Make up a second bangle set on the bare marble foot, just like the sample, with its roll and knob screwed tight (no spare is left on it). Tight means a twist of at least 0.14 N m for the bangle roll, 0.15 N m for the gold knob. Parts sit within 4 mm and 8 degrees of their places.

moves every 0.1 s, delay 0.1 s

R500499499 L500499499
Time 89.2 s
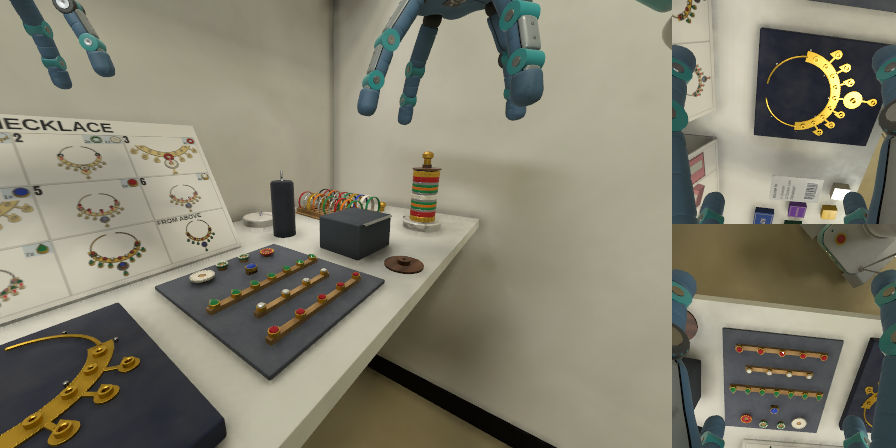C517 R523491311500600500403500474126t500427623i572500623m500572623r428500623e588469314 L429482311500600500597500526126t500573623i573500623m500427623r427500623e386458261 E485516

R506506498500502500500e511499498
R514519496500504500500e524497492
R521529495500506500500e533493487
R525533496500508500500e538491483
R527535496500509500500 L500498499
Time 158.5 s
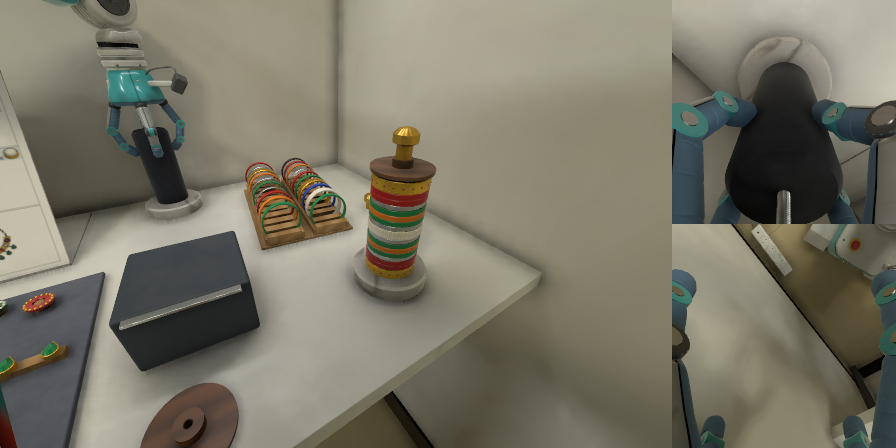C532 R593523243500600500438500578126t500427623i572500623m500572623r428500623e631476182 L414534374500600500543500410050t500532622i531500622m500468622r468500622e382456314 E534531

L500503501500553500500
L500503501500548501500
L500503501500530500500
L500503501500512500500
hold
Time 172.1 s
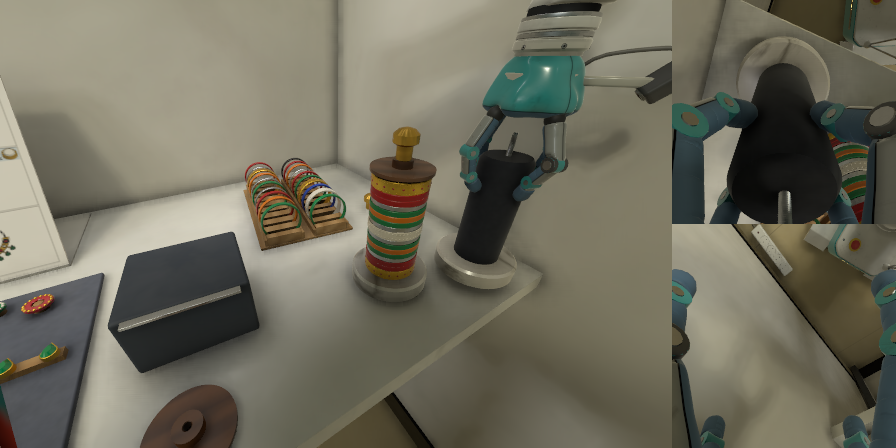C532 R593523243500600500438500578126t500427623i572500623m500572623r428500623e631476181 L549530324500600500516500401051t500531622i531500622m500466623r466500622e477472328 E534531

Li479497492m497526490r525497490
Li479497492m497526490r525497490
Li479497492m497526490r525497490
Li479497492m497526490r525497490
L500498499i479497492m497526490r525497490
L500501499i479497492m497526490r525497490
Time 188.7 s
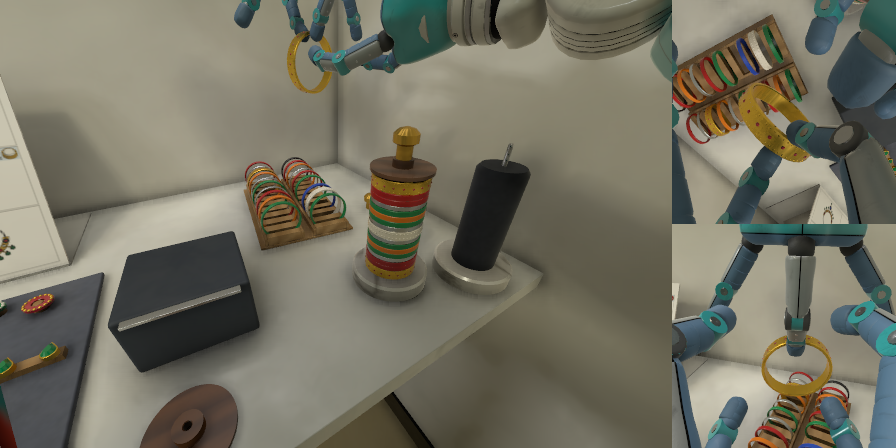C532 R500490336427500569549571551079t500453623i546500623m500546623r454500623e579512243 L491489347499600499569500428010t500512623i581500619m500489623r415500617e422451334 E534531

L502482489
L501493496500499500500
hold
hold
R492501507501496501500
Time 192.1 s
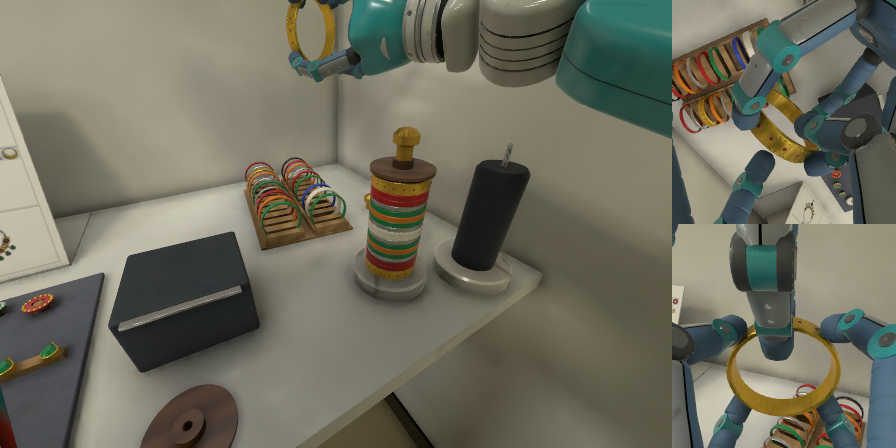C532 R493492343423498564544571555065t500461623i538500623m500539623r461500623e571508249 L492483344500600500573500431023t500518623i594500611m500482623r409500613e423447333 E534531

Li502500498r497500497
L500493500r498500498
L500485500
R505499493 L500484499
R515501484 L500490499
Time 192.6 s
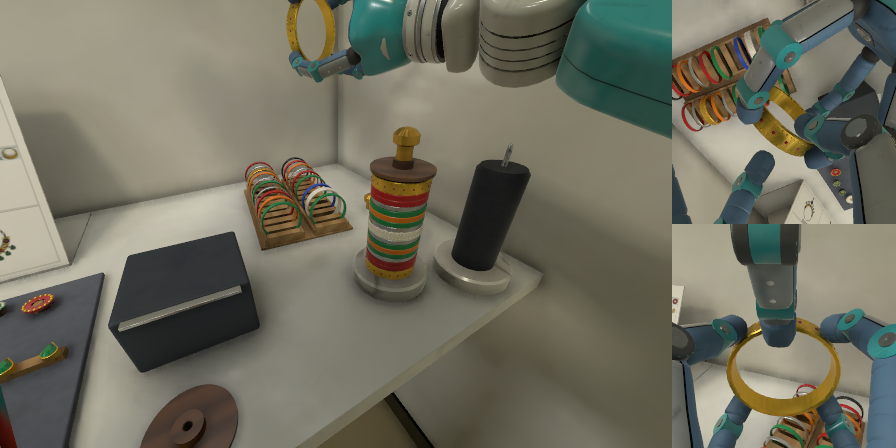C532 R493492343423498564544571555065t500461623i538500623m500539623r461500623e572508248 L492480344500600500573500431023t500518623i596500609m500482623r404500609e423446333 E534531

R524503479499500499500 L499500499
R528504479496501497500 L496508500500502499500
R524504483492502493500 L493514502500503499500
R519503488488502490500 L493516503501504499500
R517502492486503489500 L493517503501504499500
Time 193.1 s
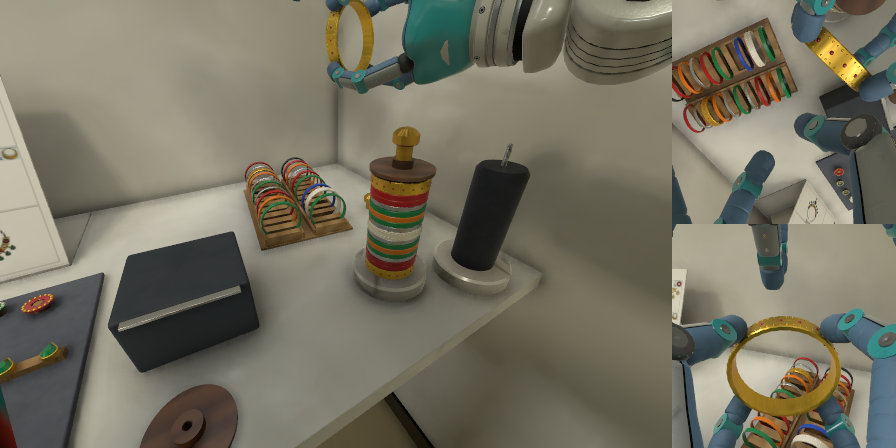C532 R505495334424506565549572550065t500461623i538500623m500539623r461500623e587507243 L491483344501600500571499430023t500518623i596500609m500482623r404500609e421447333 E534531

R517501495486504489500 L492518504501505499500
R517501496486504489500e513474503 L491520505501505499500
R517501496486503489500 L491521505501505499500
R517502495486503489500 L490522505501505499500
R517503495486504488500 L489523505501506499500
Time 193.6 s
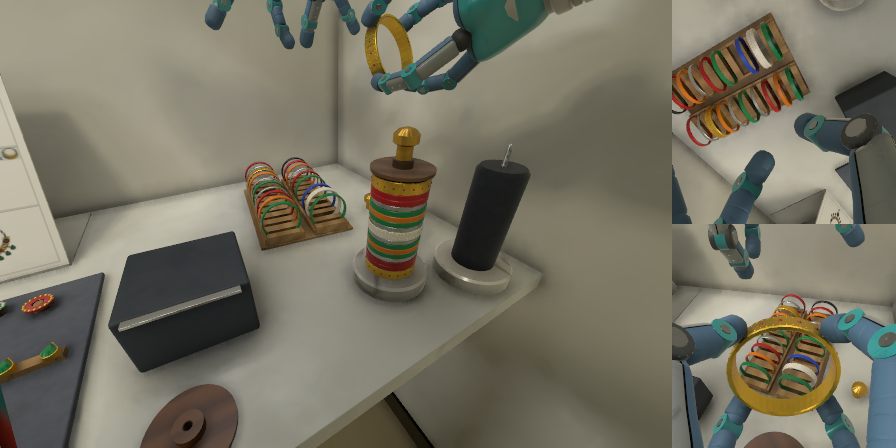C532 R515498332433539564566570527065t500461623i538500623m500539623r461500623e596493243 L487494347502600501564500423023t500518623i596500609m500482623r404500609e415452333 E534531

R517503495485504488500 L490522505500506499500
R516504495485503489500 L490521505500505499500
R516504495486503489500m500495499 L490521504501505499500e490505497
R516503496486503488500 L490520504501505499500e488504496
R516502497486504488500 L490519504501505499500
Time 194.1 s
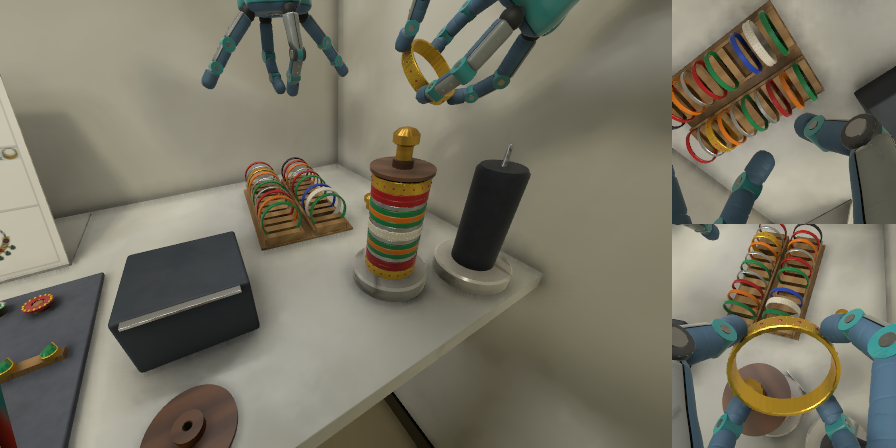C532 R526502329451570551583556503064t500461623i538500623m500539623r461500623e597478247 L481509351504600502555500416023t500518623i596500609m500482623r404500609e408457331 E534531

R515502497486504489500 L490520504501506499500
R516503497486503489500i496499499r505499499 L489521504501506498500
R516504497486503488500i496499499r505499499 L489521503501506498500
R516503496486504488500i496499499r505499499 L490522503501506499500
R517502496486504488500r505499499 L490523505501506499500
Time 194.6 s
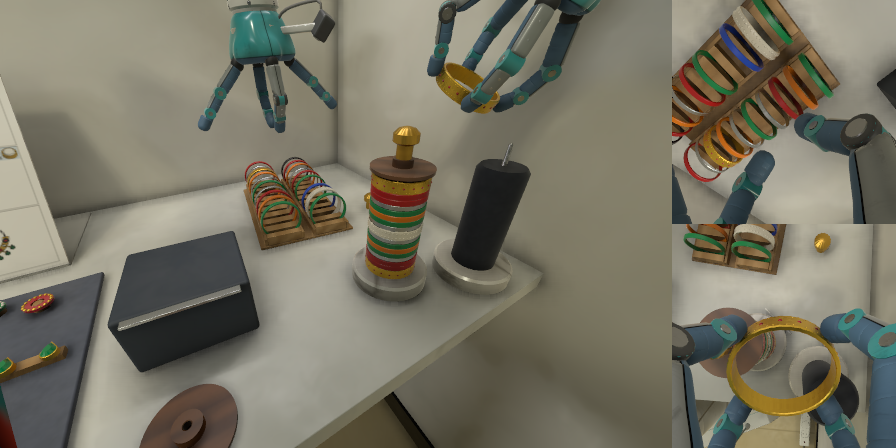C532 R536505327472590532592535484064t500461623i538500623m500539623r461500623e590468251 L476521353507600503545500411023t500518623i596500609m500482623r404500609e402462329 E534531

R516502497486503489500i496499500r505499499 L491523505501505499500
R515503498486503489500i496499500r505499499 L493522503
R514505498486504488500i496499500r505499499 L495520502500501500500
R511505498486504488500i496499499r505499499 L498519501
R509508498490502491500i496499499r505499499 L498517501
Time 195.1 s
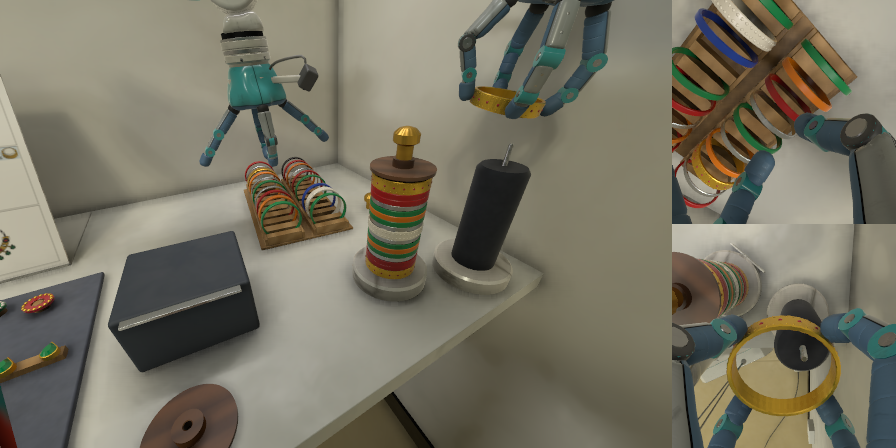C532 R545508325494600507596508471064t500461623i538500623m500539623r461500623e577463257 L472534355508600503540500408023t500518623i596500609m500482623r404500609e401466329 E534531

R508515498495501496500i496499499r505499499 L499516500
R507515499i496499499r505499499 L500511499
R504507499i496499499r505499499
Ri496499499r505499499 L499499499
Ri496499499r505499499
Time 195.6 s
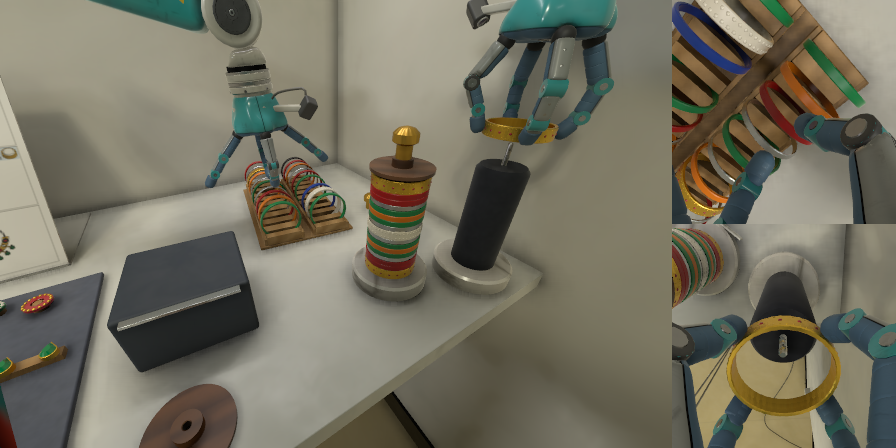C532 R549514325500600500595500470064t500461623i538500623m500539623r461500623e575465257 L472541356508600503540500408023t500518623i596500609m500482623r404500609e401469329 E534531

Ri496499500r505499500
R499504500500500499500i496499500r505499500 Lt500495500m500504500
R499514501i496499500r505499499e498504500
R499519501501500499500i496499499r505499499 Lt500497500m500503500
R500517500i496499499r505499499 Lt500496498i499500501m500506498r501500501
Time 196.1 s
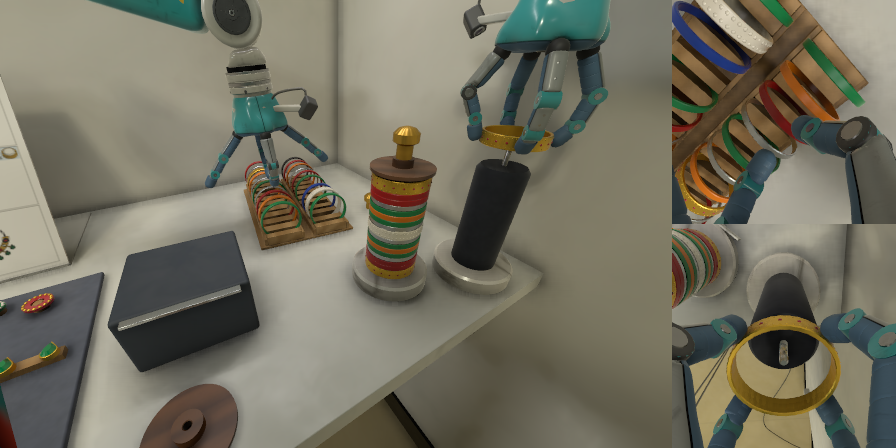C532 R549519325501600500595499470064t500461623i538500623m500539623r461500623e575467257 L472541356508600503540500408016t500514624i596500609m500485623r404500609e401469329 E534531

R500517499i496499499r505499499 L500502499t500499500i501500500m500502500r499500500
R499520498i496499499r505499499 L499510498t500496498i499500500m500504498r501500501
R499522499i496499500r505499499 L498515498t500495498i496500503m500506497r504500503
R499523500i496499500r505499499 L499513499t500501501i501500499m500499501r499500499e502504501
R500518499i496499500r505499499 L499508499e502501501
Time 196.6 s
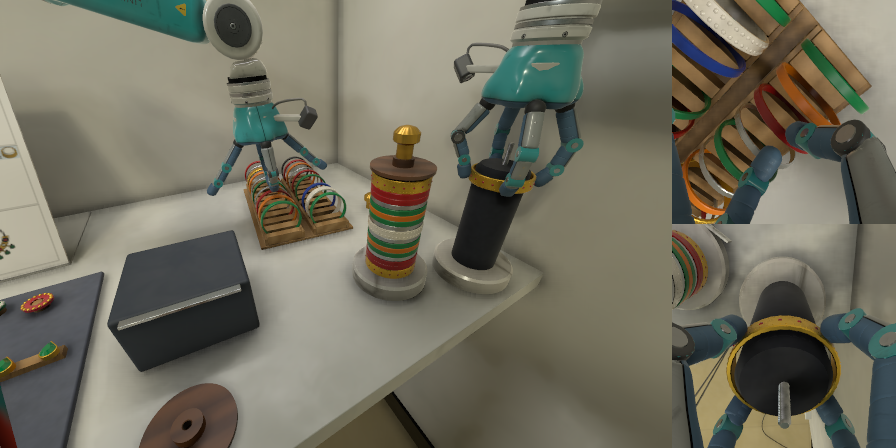C532 R549531325501600501595499470064t500461623i539500623m500539623r461500623e574474257 L471546355508600503540500408005t500509621i592500613m500491621r408500612e402471330 E534531

Ri496499499r505499499 L500502500i503500497r496500496
Ri496499499r505499499 Li503500497r497500497
Ri496499499r505499499 Lt500501500i503500497r497500497
R499498499i496499499r505499499 Li502500498r498500498
Rt500501500i498499500m500498500r502499500 Lt500494500i504500497m500505500r497500498
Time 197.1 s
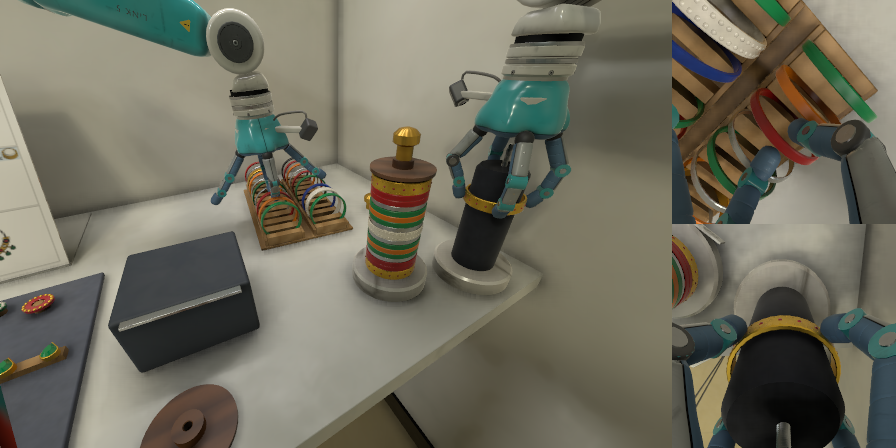C532 R549535325501600501595499470064t500461623i538500623m500539623r461500623e574476257 L472548355508600503540500408012t500513623i593500612m500487623r406500611e402472330 E534531

Rt500501500i500500501m500500501r500500501 Lt500494500
Rt500498500i502500500m500502500r499500500 Lt500494500m500505500
Rt500497500i503500500m500503500r497500500 Lt500494500m500506500
Rt500495500i504500499m500504499r496500499 Lt500496498m500505497
Rt500495500i506500500m500505500r495500500 Lt500494496i499500501m500510494r504500503
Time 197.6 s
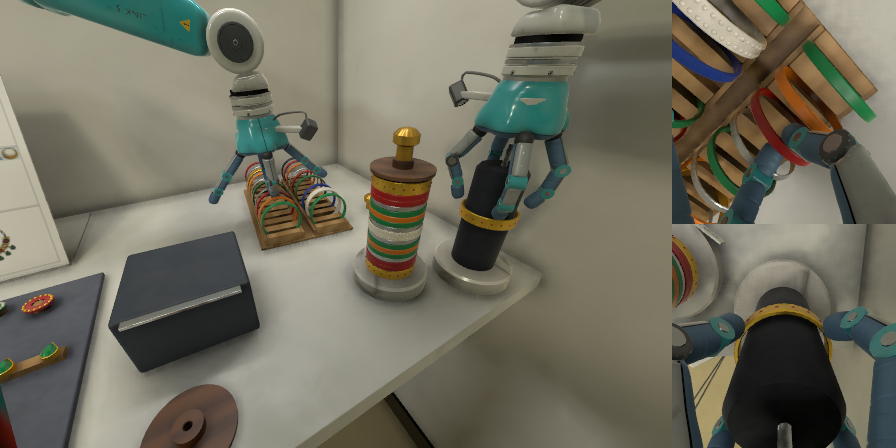C532 R549535325501600501595499470069t500459623i541500623m500542623r459500623e574476257 L472548355508600503540500408003t500507625i595500610m500491625r404500609e402471330 E534531

Rt500496500r496500500 Lt500494495i496500503r505500504
Lt500494497i495500504m500508496r505500504
Li495500504r505500504
Li495500504r505500504
R500490500 Li495500503r506500504
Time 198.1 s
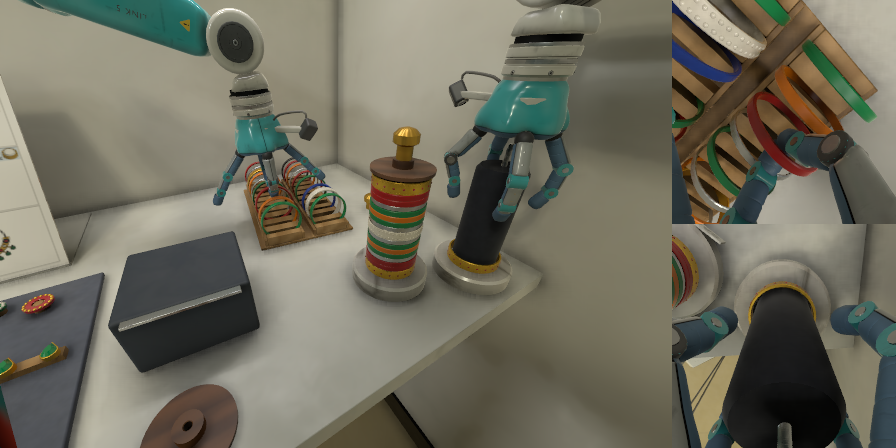C532 R549535325501600501595499470078t500455623i546500623m500546623r455500623e574476257 L471548355508600503540500408000t500504622i590500614m500496622r410500614e402471330 E534531

R501475499 Li498500501r506500504
R500461499 Li499500501r506500503
R497454499 Li496500502r505500503
R494453500501500501500 L499493499i496500502r504500502
R490458500504499503500 L499484499i498500501r503500502
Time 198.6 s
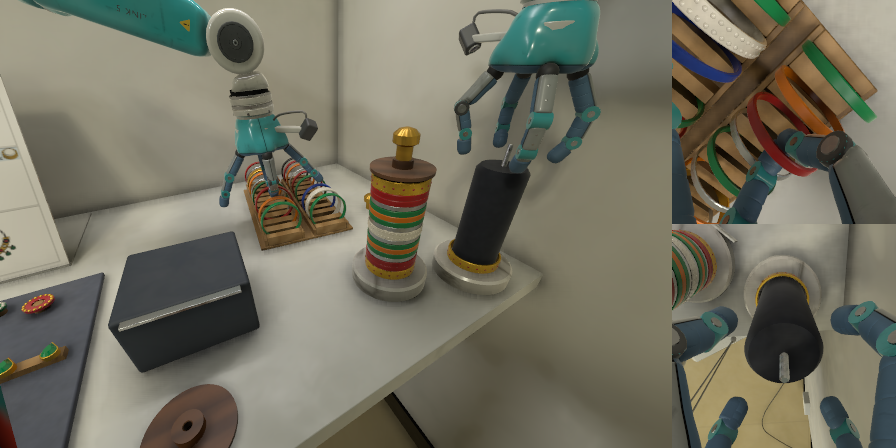C532 R548516325500600501595500470078t500455623i546500623m500546623r454500623e575466257 L471547355508600503540500408000t500504622i583500618m500496622r419500619e402471330 E534531

R488469500508498506500 L500471499i497500501
R488480499511498509500e523494491 L502458499i497500502e499492499
R487487499513497510500 L506451497500498500500e499480498
R486490499514497511500 L511452493499494501500i498500501
R484491500515497511500 L516450491499490502500
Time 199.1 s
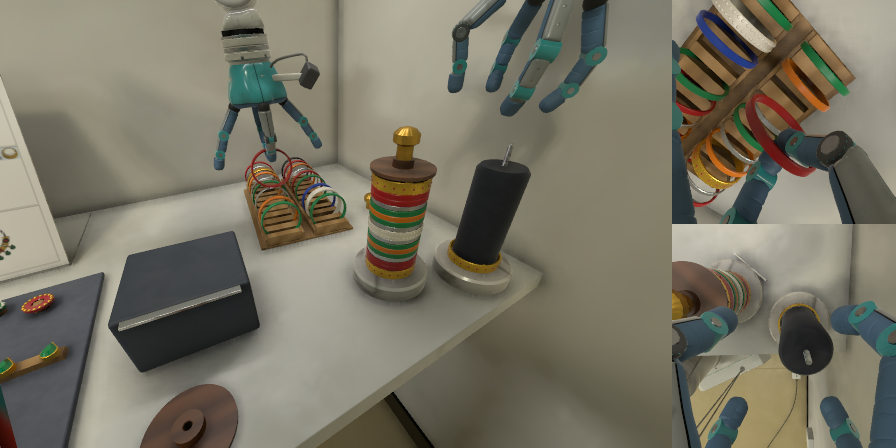C532 R540505326484596522595521476078t500454623i546500623m500546623r454500623e586463253 L474526354508600504544500410000t500504622i580500620m500496622r421500620e402462329 E534531

R484492501515497511500 L518451489498489502500
R483492501514497511500 L519450488498488502500
R483492501514496511500 L521450486498488503500
R484491501514496511500 L521451486499488503500
R484492501514497511500 L519452488499489502500
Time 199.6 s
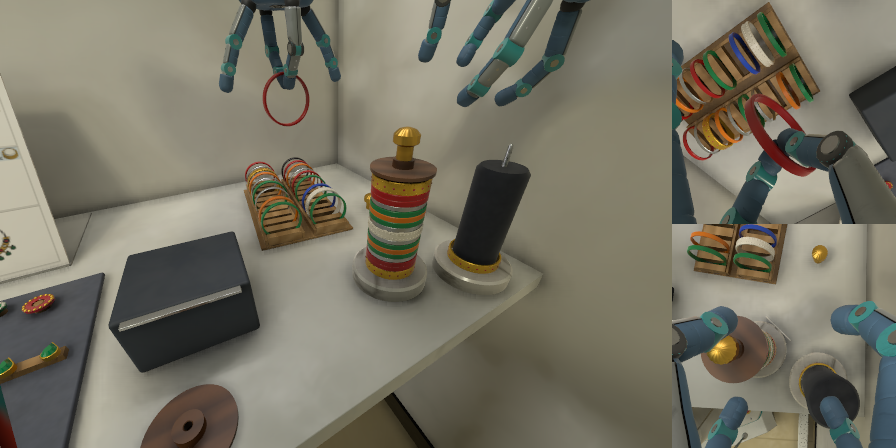C532 R532502327465583543590543490078t500454623i546500623m500546623r454500623e594469249 L484502348503600502561499421000t500504622i579500620m500496622r421500620e410456332 E534531

R483492501515497511500 L517455490499490502500
R483491500515497511500 L516460490499491502500e523481501
R484492500514497511500 L512471492499493501500
R483493501514497511500 L505486496
R482493502515497511500
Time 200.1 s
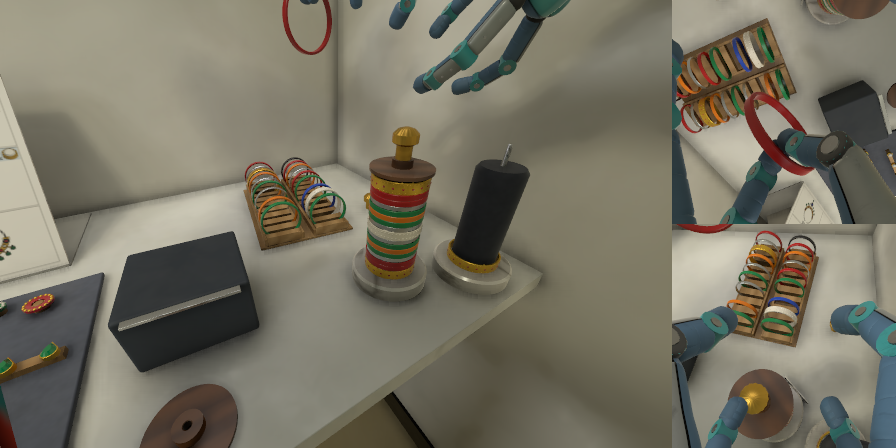C532 R523497329447560560579561509078t500454623i546500623m500546623r454500623e598480245 L492483344500600500573500432000t500504622i579500620m500496622r421500620e422447333 E534531

R483492502515497511500
R484491502514496511500e497522496
R484491502514496511500e495520497
R484493503514497511500
R484494503515497511500
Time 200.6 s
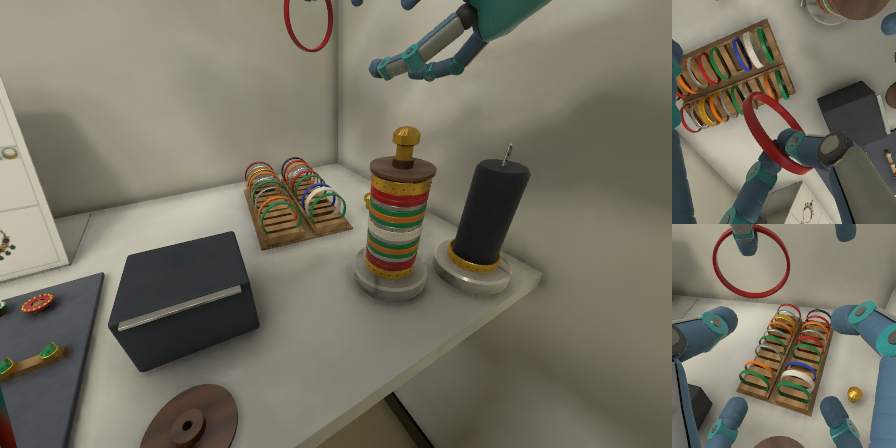C532 R512493330432526569562571534078t500454623i546500623m500546623r454500623e596496242 L492483344500600500573500432000t500504622i579500620m500496622r421500620e423447333 E534531

R485495504515497511500
R485496504514497511500
R482495507511498508500
R477493512
R478493512
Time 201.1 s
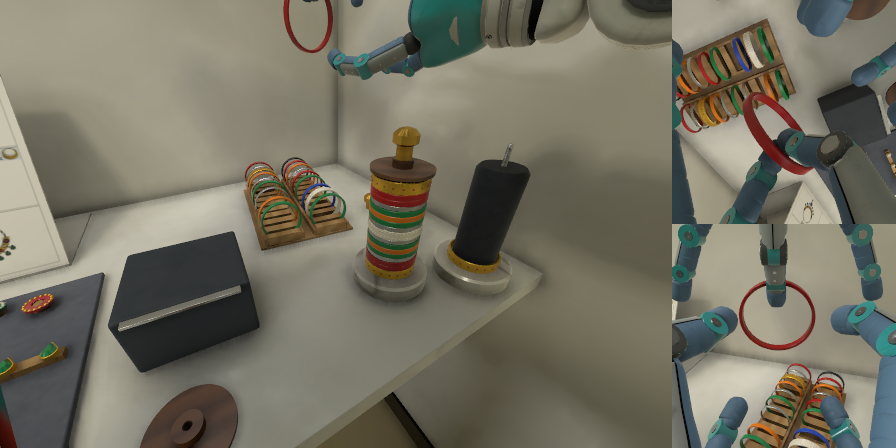C532 R503490335427500569549571551078t500454623i546500623m500546623r454500623e588503244 L492483344500600500573500432000t500504622i579500620m500496622r421500620e422447333 E534531

R489496506500500500500
hold
hold
R499498499
R495498502
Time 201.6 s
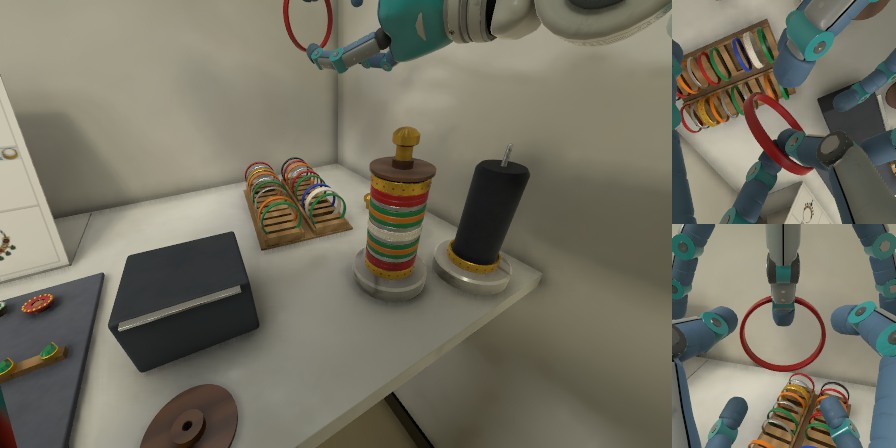C532 R500489336427500569549571551078t500454623i546500623m500546623r454500623e585502246 L492483344500600500573500432000t500504622i579500620m500496622r421500620e423447333 E534531

R488497508501501501500
R483496512502502502500
R482496514502502502500
R487497510502502502500
R494497504
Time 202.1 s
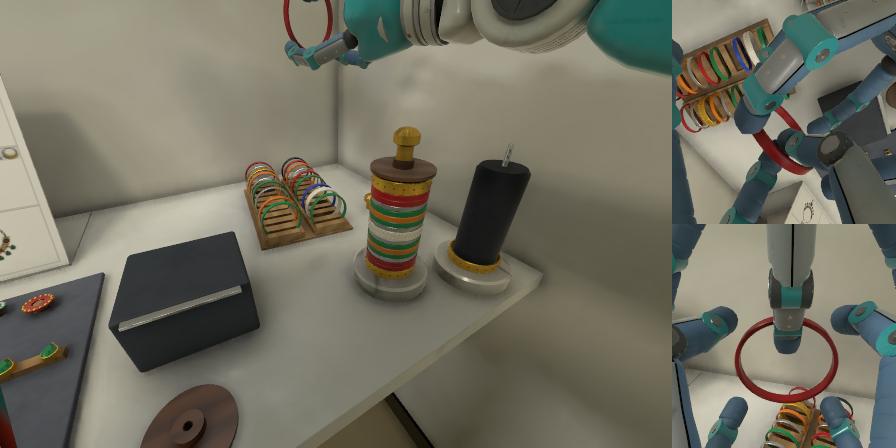C532 R493488342429496570548571552078t500454623i546500623m500546623r454500623e576503250 L492483344500600500573500432000t500504622i579500620m500496622r421500620e423447333 E534531

R499498500
hold
hold
hold
Rt500504500i496500500m500496499r504500500
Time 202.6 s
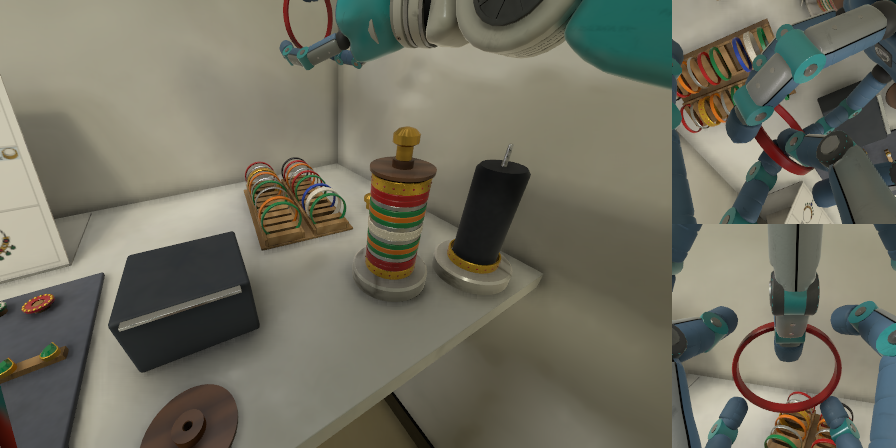C532 R492488343429496571548571552078t500454623i546500623m500546623r454500623e575503250 L492483344500600500573500432000t500504622i579500620m500496622r421500620e423447333 E534531

Rt500512500i488500500m500488499r512500500
Rt500512500i488500500m500488500r512500500
Rt500502500i497500500m500497500r503500500
Rt500503499i494500499m500493499r506500499
hold
Rt500506499i493500498m500492498r508500498
Rm500492499r507500499
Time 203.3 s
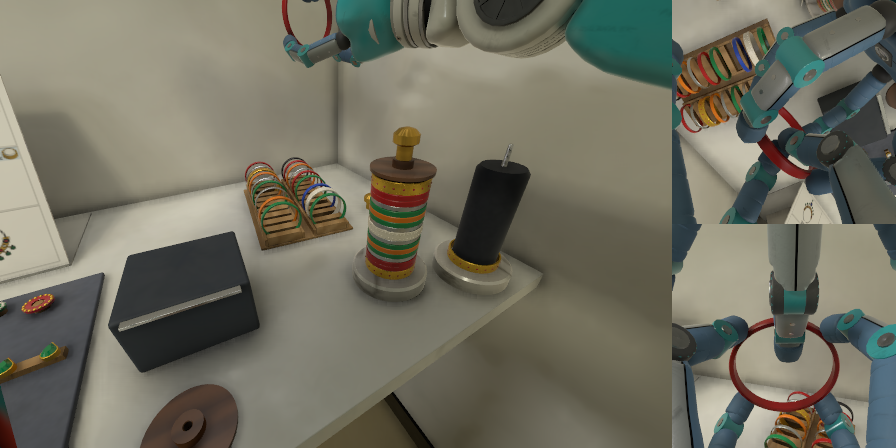C532 R492488343429496571548571552062t500463623i538500623m500538623r462500623e575503250 L492483344500600500573500432000t500504623i579500620m500495622r421500620e423447333 E534531

Ri494500499
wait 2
Lt500496498i502500499m500505497r498500499
Lt500502499i508500495m500499499r492500495
Lt500508500i514500491m500493501r486500490
Lt500510500i513500491m500491501r486500490
Li511500492
Lm500495501r495500496
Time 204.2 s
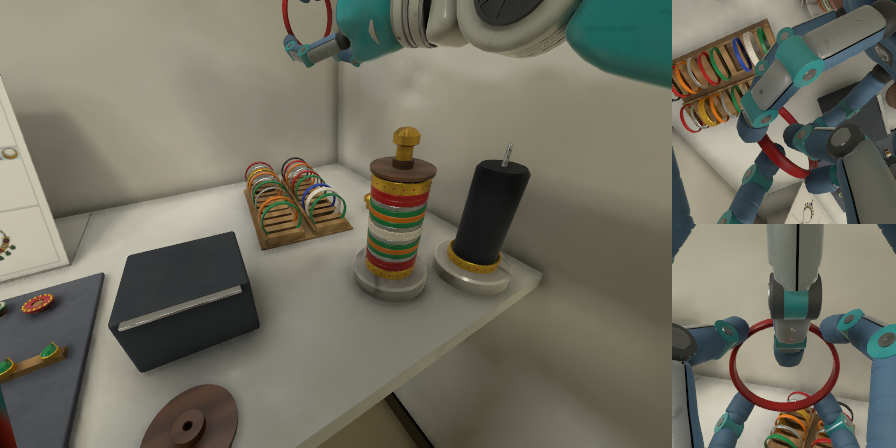C532 R492488343429496571548571552062t500463623i538500623m500538623r462500623e575503250 L492483344500600500573500432010t500513623i592500612m500489623r408500611e423447333 E534531

Lr497500498
hold
L500491499
L500480499
R506499494e508502496 L500478498e503488497
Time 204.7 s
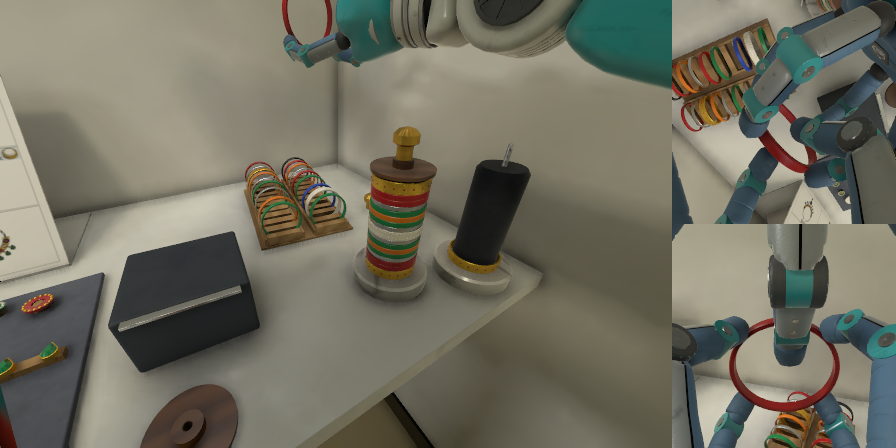C532 R492488343429496571548571552062t500463623i538500623m500538623r462500623e575503250 L492479344500600500573500432016t500515623i597500608m500486623r403500608e423445333 E534531

R516502484e518510488 L500487499e501491497
R524505479498500498500 L499499502500501500500e499495498
R528507480495501496500 L498509506500502501500e498501500
R526507485492502494500 L497514510500503501500e499506502
R521504490488502492500 L497516512499504501500e499507502
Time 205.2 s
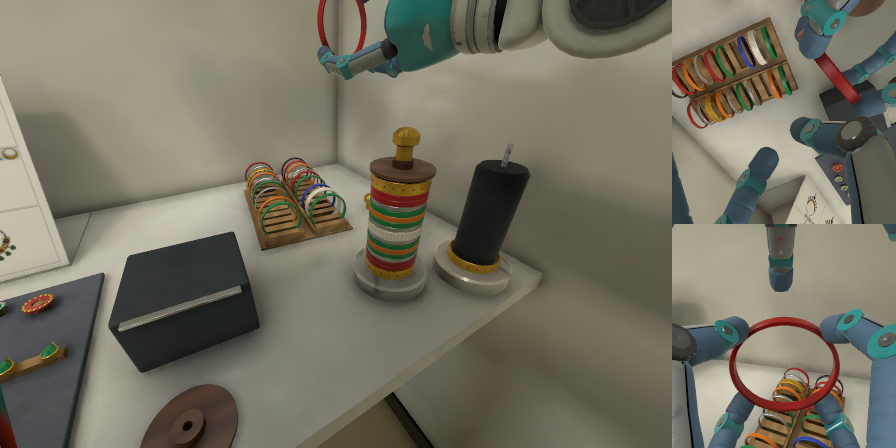C532 R505492334431505572553571546062t500463623i538500623m500538623r462500623e587508242 L492480346499600500571500430016t500515623i597500608m500486623r403500608e423444333 E534531

R518502493486502490500 L497517513499504501500
R517502495485502489500 L497518514500504500500
R517504495485502489500 L496521515500505500500
R516503496485503489500 L495521516499505501500
R516503496485503489500 L495522516499505501500
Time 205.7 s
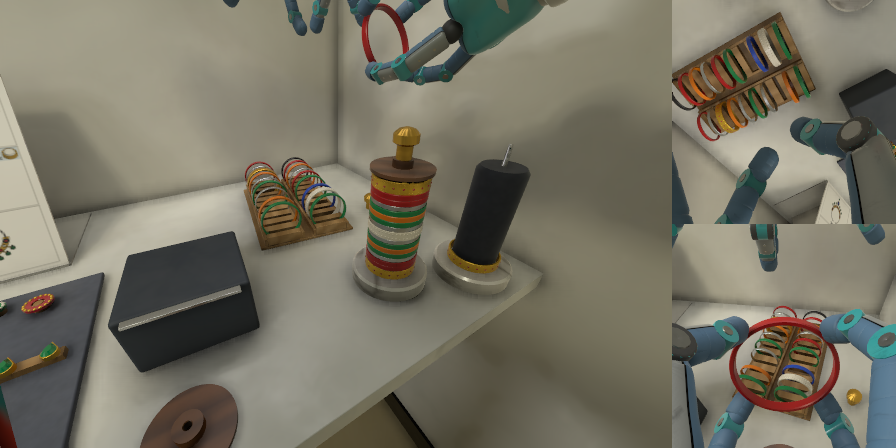C532 R514496331437534570567570526062t500463623i538500623m500538623r462500623e593500242 L490491354498600498565500424016t500515623i597500608m500486623r403500608e423448334 E534531

R517503496485503489500 L496522515500505501500
R516504496485502489500 L496522515500506501500
R516504496485502489500 L495524516500506501500
R516504496485503489500 L495524516499505501500
R517504497485503489500 L496522515499505501500
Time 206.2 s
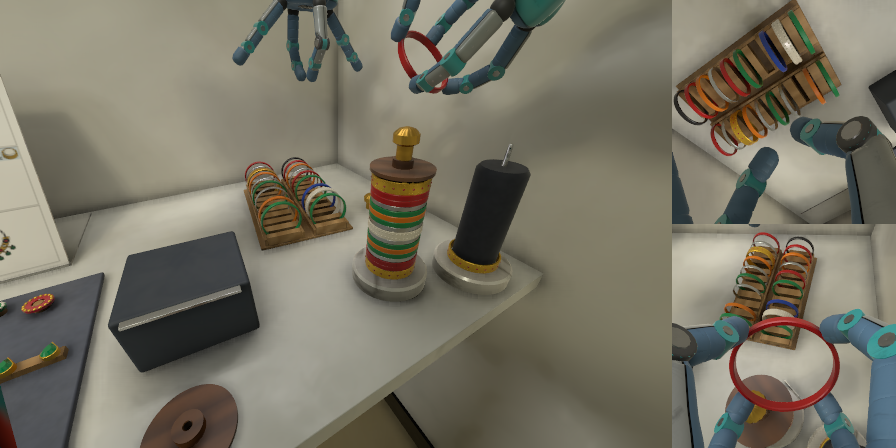C532 R524499330451565558581558503062t500463623i538500623m500538623r462500623e595487246 L488504363495600497557500418016t500515623i597500608m500486623r403500608e424455335 E534531

R517504497485502489500e495476507 L496521515500505501500
R516504496485502489500e493475508 L496520515500505501500
R516505496486503489500 L496522514500505501500
R517505496486503489500 L496523514500505501500
R517504496485503489500 L496523514500505500500
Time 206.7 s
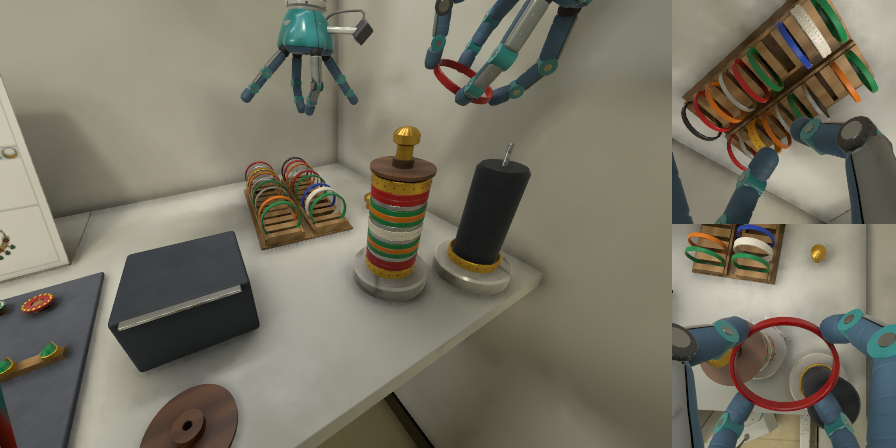C532 R534503327469587539591539485062t500463623i538500623m500538623r462500623e593474249 L486517372493600497549500413016t500515623i597500608m500486623r403500608e426461337 E534531

R516504496485503489500 L496523514499506501500
R516505497485502489500 L496524513499505501500
R516506498485503489500 L497525510500504501500
R514507498486503489500 L497524507500503500500
R511506498486502489500 L497521505
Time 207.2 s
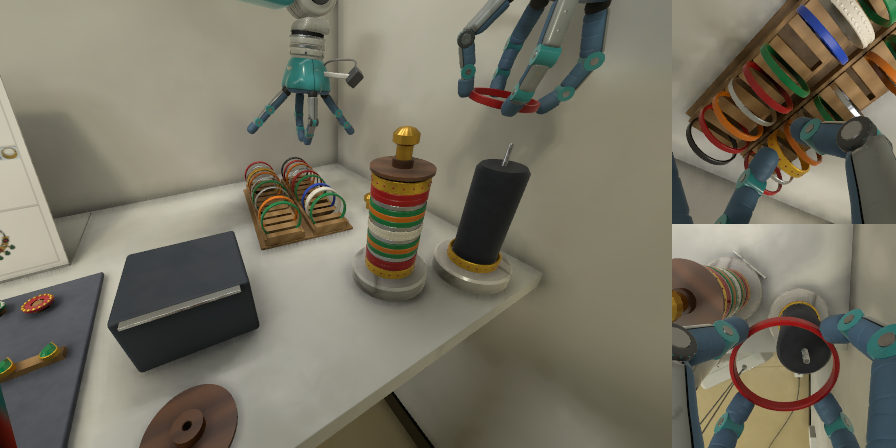C532 R545508325492599510595511472062t500463623i538500623m500538623r462500623e580466255 L484533379491600496540499408016t500515623i597500608m500486623r403500608e431470338 E534531

R510509498489502492500 L497519503
R509515498495501496500 L498517501
R508514498 L499512499
R504506498 L500504499
L499500499
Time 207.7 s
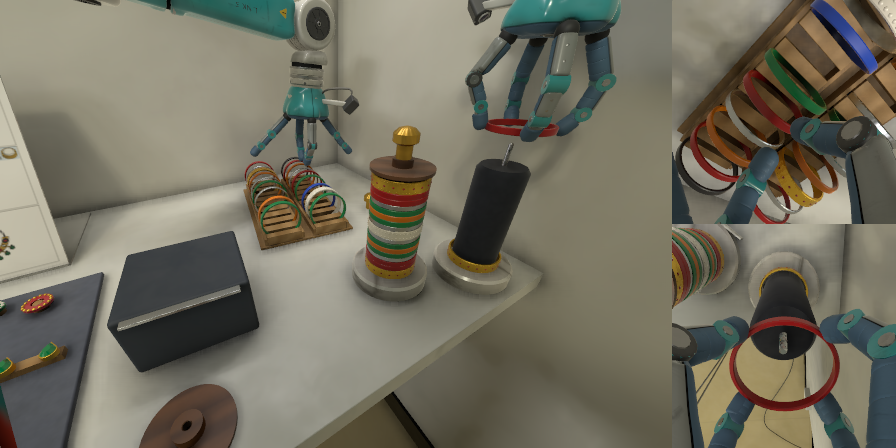C532 R549514325500600500595500470062t500463623i538500623m500538623r462500623e575467257 L483541380491600496540499408016t500515623i597500608m500486623r403500608e431474338 E534531

hold
hold
R499510499 Lt500499500m500503499
R498521499501500500500 Lt500495498i497500502m500508496r503500502
R497522499 Lt500499500i499500500m500502499r501500500
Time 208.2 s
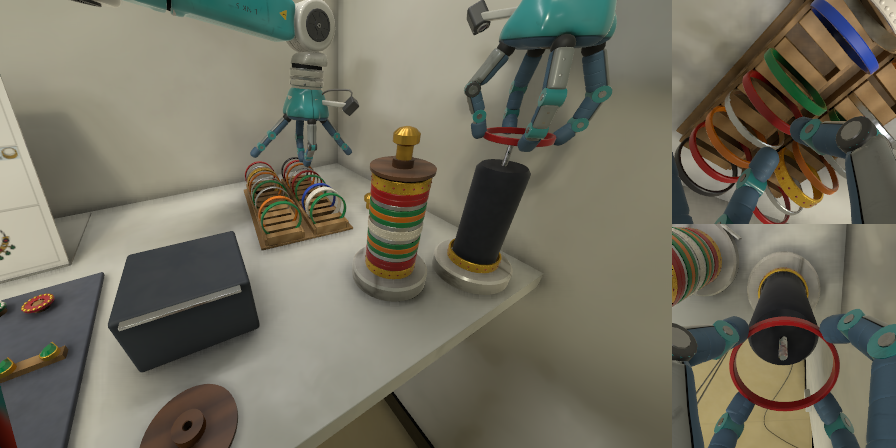C532 R549519325500600501595500470062t500463623i538500623m500538623r462500623e576470257 L483541380491600496540499408012t500513622i596500609m500488622r404500609e432474338 E534531

R498519499501500500500 L500500499t500496498i499500501m500505497r502500502
R499519499 L500506500t500501500i502500499m500499501r498500499
R500521499 L500514501t500497499i498500502m500504499r502500502
R499523500 L500515502i495500504m500504499r505500504
R498523500e497510499 L500511502t500497499i494500505m500504498r506500505
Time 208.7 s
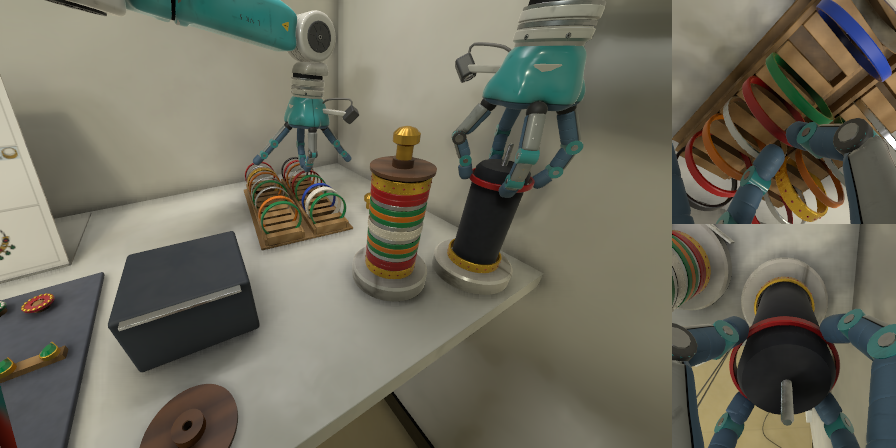C532 R549530325500600501595501470062t500463623i538500623m500538623r462500623e576476257 L483545380491600496540499408006t500511621i594500611m500492621r406500611e433476338 E534531

R498513500 L500505500t500503502i503500497m500494503r497500497
R499503499 Lt500504502i504500496m500492503r492500493
Lt500504502i505500496m500492504r492500493
Lt500501501m500497502
Li503500497r497500497
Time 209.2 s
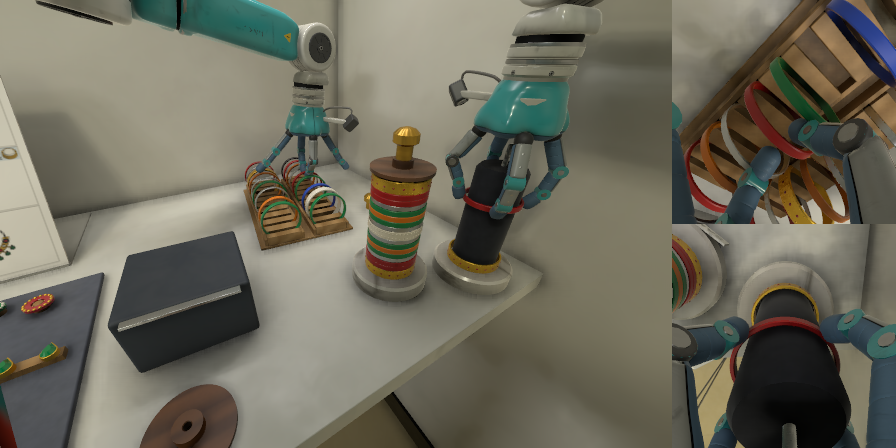C532 R548535325500600502595501470062t500463623i538500623m500538623r462500623e575478257 L483548381491600496540499408013t500514623i591500613m500487623r406500611e434478338 E534531

Li503500497m500499500r497500497
Rt500503500i495500500m500494499r505500500 L499499500t500495500i503500497m500505500r498500498
Rt500501500i498500500m500498500r502500500 Lt500494500m500506500
Rt500499500i501500500m500501500r499500500 Lt500494500
Rt500498500i502500500m500502500r498500500 Lt500494499m500507499
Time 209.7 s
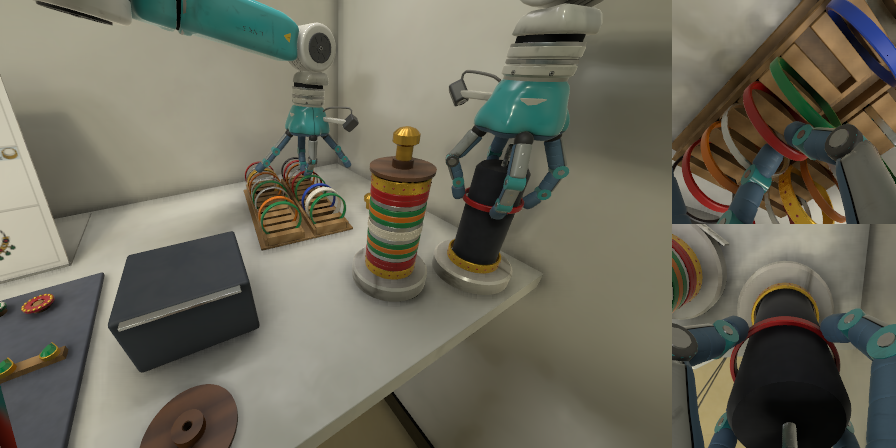C532 R548535325500600502595501470064t500462623i539500623m500539623r462500623e575478257 L483548381491600496540499408004t500508624i596500609m500491624r406500610e434478338 E534531

Rt500497500i503500500m500503500r497500500 Lt500498499m500504498
Rt500496500i504500500m500504500r496500500 Lt500494497i498500502m500509495r499500499
Rt500494500i506500500m500506500r494500500 Lt500494497i495500504m500510495r502500502
Rt500495500m500504500 Lt500494497r504500503
Li495500504r505500504
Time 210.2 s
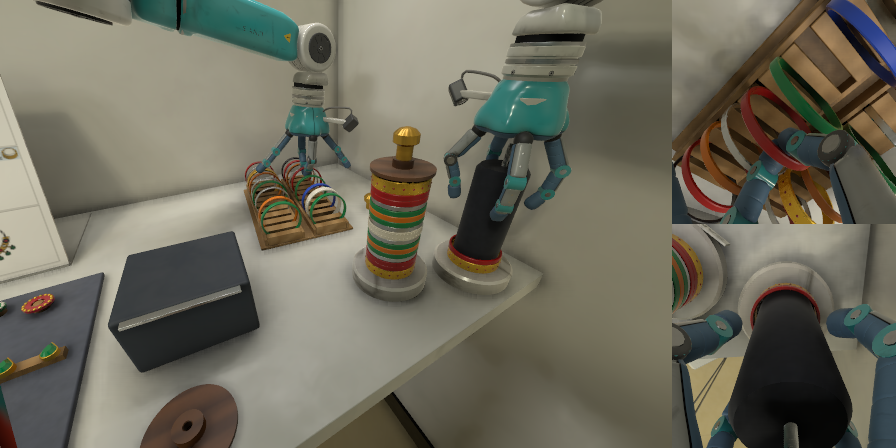C532 R548535325500600502595501470074t500457623i544500623m500544623r457500623e575478257 L483548381491600496540499408000t500504623i593500611m500496622r407500612e434478338 E534531

Rr498500500 Li495500504
R500496499t500499500 Li494500504r504500503
R500485499 Li494500504r502500502
R500471498 Li494500504
R500460498 Li494500503
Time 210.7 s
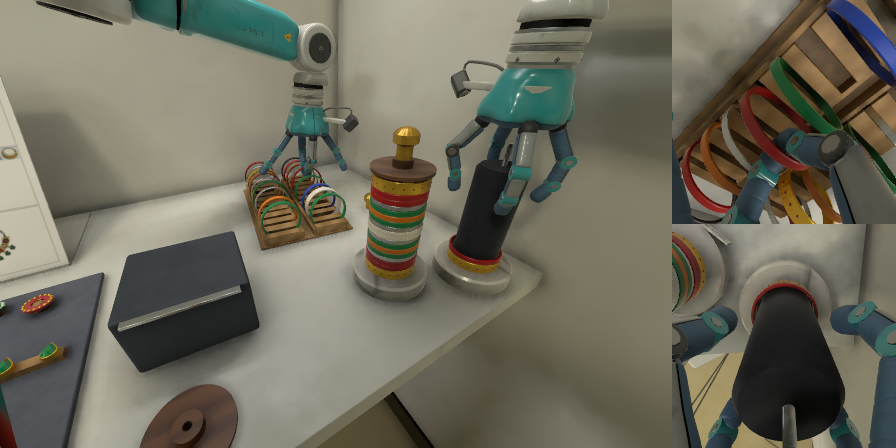C532 R548529325500600502595501470078t500454623i546500623m500545623r454500623e576475257 L483548381491600496540499408000t500504623i585500617m500496623r413500616e434478338 E534531

R499454499501500501500 L500496499i495500503
R494455500502500502500 L500489499
R490461500505499504500 L500479499i498500501r499500499
R488473500509498507500 L498468498
R488483500512497509500e523500490 L498458496
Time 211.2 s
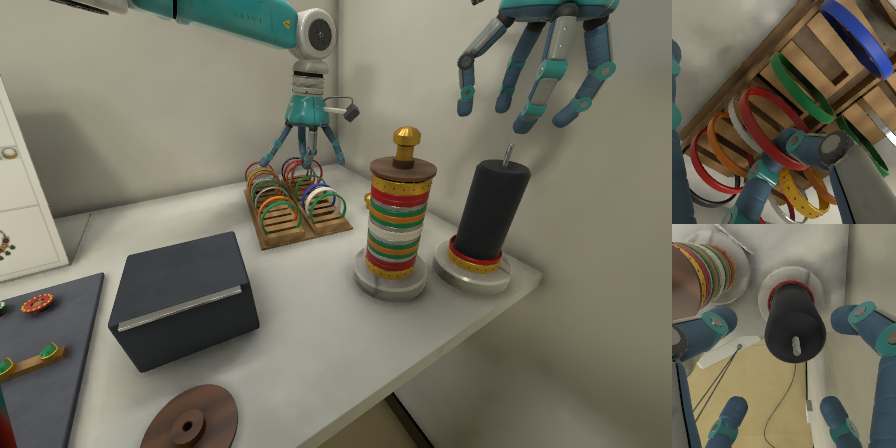C532 R545509325495600508595507471078t500454623i546500623m500545623r454500623e578467256 L483542381492600496540499408000t500504623i579500620m500496623r415500618e433475338 E534531

R487489500514497510500e524505490 L501455488501497500500
R485492501514497511500e522512489 L503454480501494499500
R484492501514497511500e519514490 L504455473501491499500
R484491501515497511500e517514491 L505456468501490498500
R484491501515497511500 L507457466501490498500
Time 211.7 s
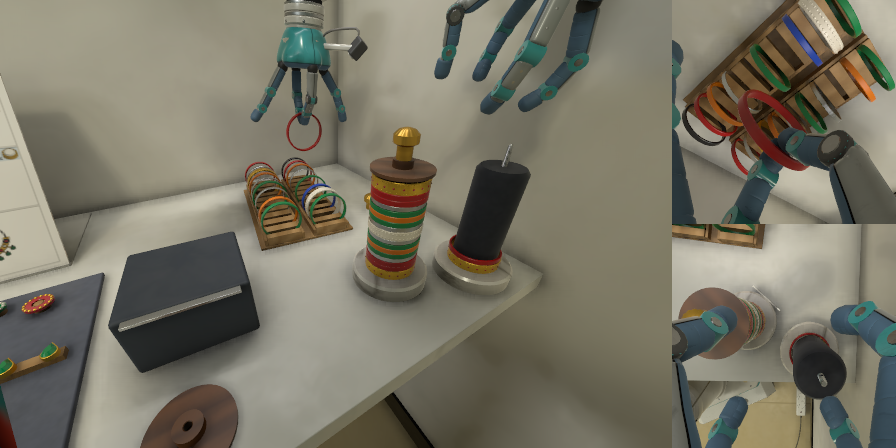C532 R536503327473590535592535483078t500454623i546500623m500545623r454500623e591472250 L485516369494600497551501414000t500504623i579500620m500496623r417500619e424461337 E534531

R483491500514497511500 L509458467501490498500
R483492500514497511500 L509459468501490498500
R485493501514497511500 L507459470501490498500
R484493501515496511500 L506459470501491498500
R483493501515496511500 L506461470500491499500
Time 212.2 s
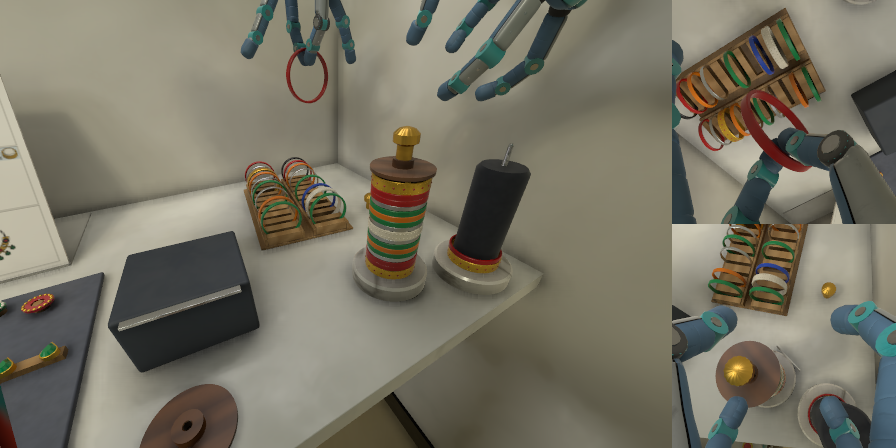C532 R528499328455572553584554499078t500454623i546500623m500545623r454500623e596480247 L490496354498600499565501424000t500504623i579500620m500496623r417500619e422453335 E534531

R483492502514497511500 L506466473500492499500
R483492502514497511500 L505473478501493499500
R482492502515497511500e499521494 L502484487
R482492502515497511500e497522494 L500494495
R482492502514497510500
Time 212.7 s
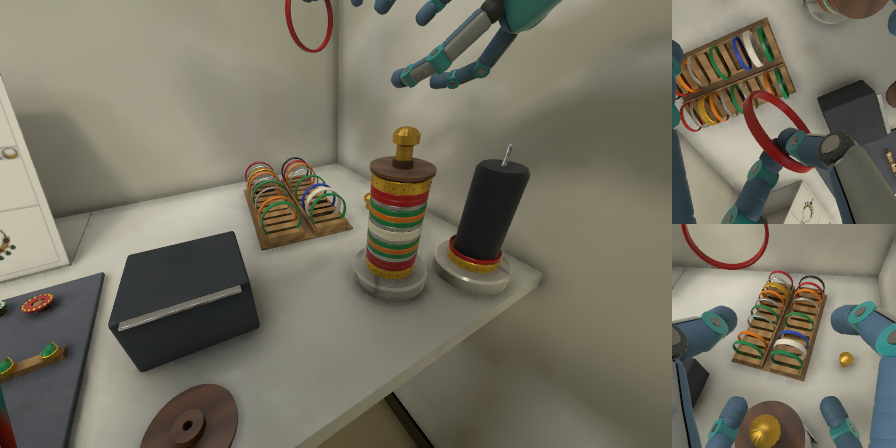C532 R517495330437541566569568523078t500454623i546500623m500545623r454500623e596495243 L492482343499600500573501432000t500504623i579500620m500496623r417500619e423446333 E534531

R483492502514497510500
R484493502515497511500
R484494503515497511500
R485494504514497511500
R485494504512497510500
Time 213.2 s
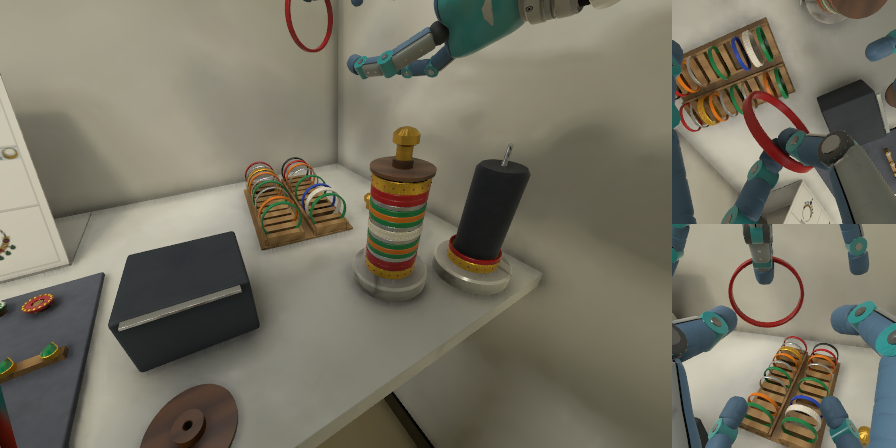C532 R509492331429512569555571544078t500454623i546500623m500545623r454500623e591505241 L492482343499600500573500431000t500504623i579500620m500496623r417500619e423446333 E534531

R480495509508498506500
R476495513
R483496509
R494497502
Re500499500
